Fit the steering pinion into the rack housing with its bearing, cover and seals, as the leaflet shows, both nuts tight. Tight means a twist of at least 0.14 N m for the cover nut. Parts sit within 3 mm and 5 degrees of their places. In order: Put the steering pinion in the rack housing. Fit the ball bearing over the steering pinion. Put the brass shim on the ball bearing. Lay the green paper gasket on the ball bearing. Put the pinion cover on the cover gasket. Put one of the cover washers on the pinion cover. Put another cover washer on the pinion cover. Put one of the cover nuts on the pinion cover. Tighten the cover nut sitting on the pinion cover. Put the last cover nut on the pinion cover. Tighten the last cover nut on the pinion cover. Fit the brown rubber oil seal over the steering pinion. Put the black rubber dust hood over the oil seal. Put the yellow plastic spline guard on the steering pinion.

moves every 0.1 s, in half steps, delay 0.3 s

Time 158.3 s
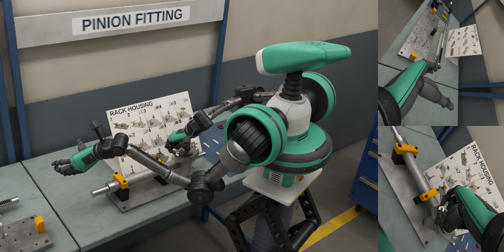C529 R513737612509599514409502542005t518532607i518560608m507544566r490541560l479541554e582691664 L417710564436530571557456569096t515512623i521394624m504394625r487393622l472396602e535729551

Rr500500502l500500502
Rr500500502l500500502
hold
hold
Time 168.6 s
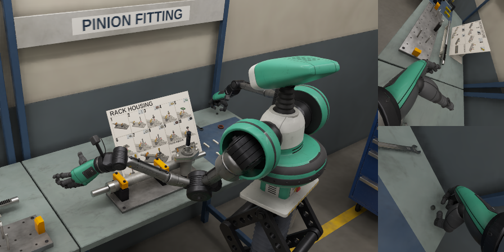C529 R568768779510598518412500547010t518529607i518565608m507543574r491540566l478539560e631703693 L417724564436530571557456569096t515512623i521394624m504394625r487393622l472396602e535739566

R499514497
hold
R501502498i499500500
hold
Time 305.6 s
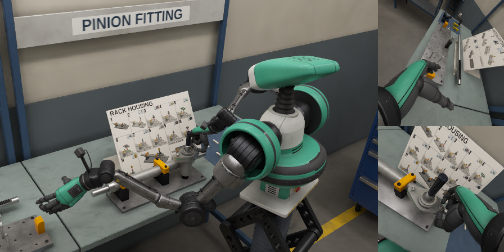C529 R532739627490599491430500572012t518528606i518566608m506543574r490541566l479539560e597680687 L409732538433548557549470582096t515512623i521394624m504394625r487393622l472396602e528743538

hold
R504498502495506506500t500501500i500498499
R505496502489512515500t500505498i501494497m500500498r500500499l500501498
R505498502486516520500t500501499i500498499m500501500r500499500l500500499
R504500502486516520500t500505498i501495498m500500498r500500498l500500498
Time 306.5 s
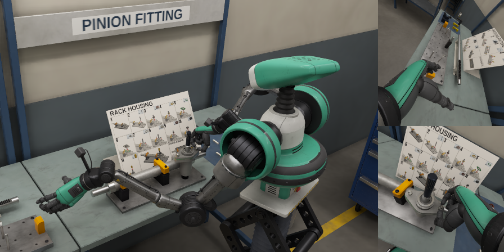C529 R532738627478596484438498578008t518531605i518563606m506544573r490540565l479539559e601683688 L409731538433548557549470582096t515512623i521394624m504394625r487393622l472396602e528743538

hold
Rt500498501
Rt499498502
R501502498500500500500
Rt499498502
hold
R500500500t499497502i499501500
R500496500e496490498
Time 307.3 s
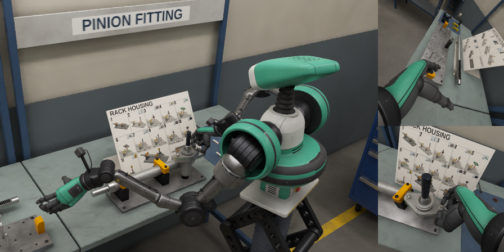C529 R532739627468593481444498583008t518531606i518564608m506544574r490540566l479539560e602686689 L409731538433548557549470582096t515512623i521394624m504394625r487393622l472396602e528743538

R500494500t499497502
hold
Rt500499500i500499500
Rt500501499
hold
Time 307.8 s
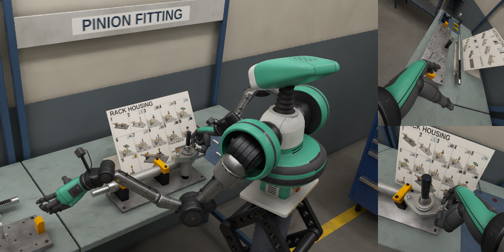C529 R532739627468593481444498583011t517529607i517565608m506544574r490540566l479539560e602685689 L409732538433548557549470582096t515512623i521394624m504394625r487393622l472396602e528743538

Rt500504499i500497500
Rt501505499i501495500
Ri501495500
Ri501495500
Rt500502500i500495500
Ri500500499
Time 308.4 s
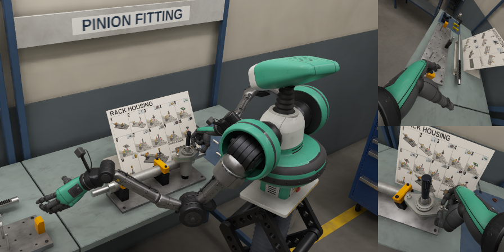C529 R532738627468593481444498583007t517531606i518562608m506544574r490540566l479539560e602685689 L409731538433548557549470582096t515512623i521394624m504394625r487393622l472396602e528743538

Rt500502500i500500499
Rt500503498i501494497r500500499
Rt502513493i503484492m500500497r500500497l500500498
Rt503521486i505477484
Rt504525483i506475481m500500497r500500497l501500497
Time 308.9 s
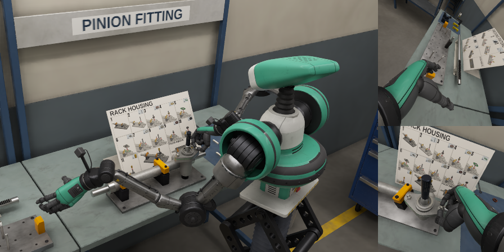C529 R532738627468593481444498583002t518534606i518559608m506544574r490540566l479539560e602685689 L409732538433548557549470582096t515512623i521394624m504394625r487393622l472396602e528743538

Rt503526481i506474480m500500497r500500497
Rm500500497r500500497l501501498
Rm500500497r500500497l501500498
Rm500500497r500500497l500500498
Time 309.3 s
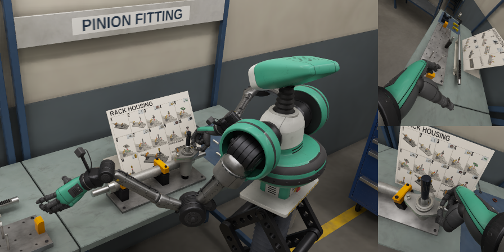C529 R532738627468593481444498583001t518535606i518558608m506544571r490540563l479539557e602685689 L409731538433548557549470582096t515512623i521394624m504394625r487393622l472396602e528743538

hold
R501502498500508500500t503525481m500500497r500501497l500500498
R501502498500518500500
R503502499500528500500m500500497l500501498
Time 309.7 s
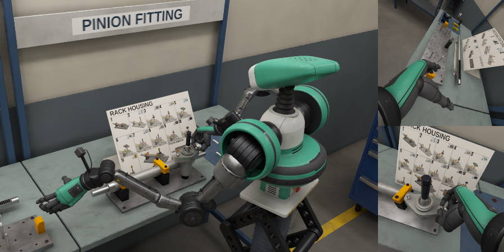C529 R532738627468593481444498583001t518535607i519558609m506544567r490540560l479540554e602685689 L409731538433548557549470582096t515512623i521394624m504394625r487393622l472396602e528743538

R503502497500530500500
R503502497501532498500m500501498r499501499
R505502498501532498500
R505502498500524500500l500501499
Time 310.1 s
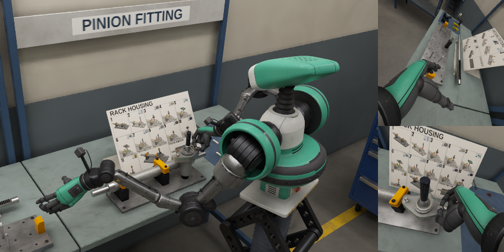C529 R532738627465593485455497589001t518535607i519558609m506544564r490541557l479540552e599686687 L409732538433548557549470582096t515512623i521394624m504394625r487393622l472396602e528743538

R504502500500512500500r500501499
R504502500500504500500
hold
hold
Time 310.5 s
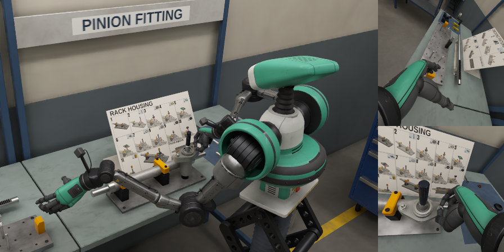C529 R532738627464593492471497596001t518535607i519558609m506545562r490542557l478541552e592690683 L409732538433548557548470582096t515512623i521394624m504394625r487393622l472396602e528743538

R503502499500512500500e487500490
R503502497500524500500
R503502497500530500500e470498475
R503502497498530499500e468478474
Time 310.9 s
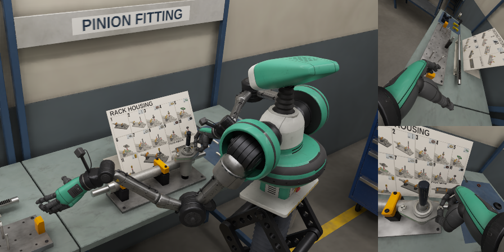C529 R532738627463593492473497596001t518535607i519558609m506545562r490542556l478542551e592690682 L409732538433548557549470582096t515512623i521394624m504394625r487393622l472396602e528743538

R503502497501520498500
hold
R504502500
hold
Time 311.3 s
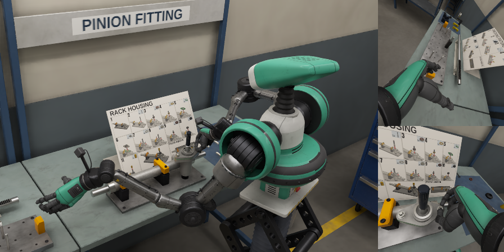C529 R532738627462593499493498600001t518535607i519558609m506545562r490542556l478542551e586688678 L409732538433548557549470582096t515512623i521394624m504394625r487393622l472396602e528743538

hold
Rt501514491i502485491
Rt500499500i500499500
Ri500501500
Rt499498500i498502500
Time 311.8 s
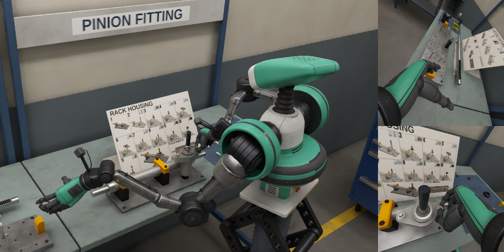C529 R532738627463593501494497600001t518535607i519558609m506545562r490542556l478542551e585687677 L409732538433548557549470582096t515512623i521394624m504394625r487393622l472396602e528743538

Rt499497500i499503500
Rt500497500i499503500
Rt500494500i499507499m500499504r500500503l501498502
Rt500496500i499505499m500499506r500499504l501497503
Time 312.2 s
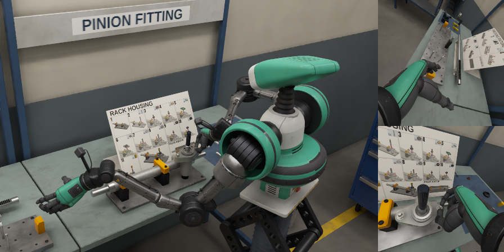C529 R533738627463593501494497600003t518534607i519560609m506545562r490542556l478542551e585687677 L409732538433548557549470582096t515512623i521394624m504394625r487393622l472396602e528743538

Ri499503499r500498507l500498505
Rm500500506
Ri500499500m500500506r500500504l500500502
Rr500500502l501500502
